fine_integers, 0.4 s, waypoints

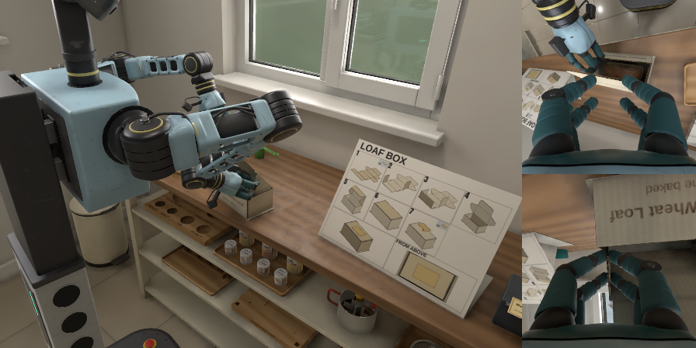R 450 -81 103, 87 -7 -50, 11 99 6, 0, tips 18 -8 128, 19 5 128, -19 6 128, -19 -6 128. L 431 41 235, 5 -41 -91, 6 91 -41, 33, tips 18 25 131, 19 -24 131, -19 -24 131, -19 25 131. Base. Camera -220 -857 718, 59 65 -48, 75 -66 2
44987,-8114,10297,1549,20851,-49,0,1845,-752,12837,1857,469,12806,-1857,597,12813,-1857,-586,12845,43082,4108,23508,680,30142,-6413,3317,1848,2493,13132,1857,-2443,13127,-1857,-2441,13129,-1857,2455,13107,0,0,0

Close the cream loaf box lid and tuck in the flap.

45017,-8120,10249,1546,20860,-42,0,1861,1255,11639,1857,-2817,10109,-1857,-2855,9845,-1857,3004,9556,41908,-64,22617,689,30104,-6496,3415,1848,2474,13128,1857,-2493,13126,-1857,-2448,13126,-1857,2484,13105,2,-9,-1
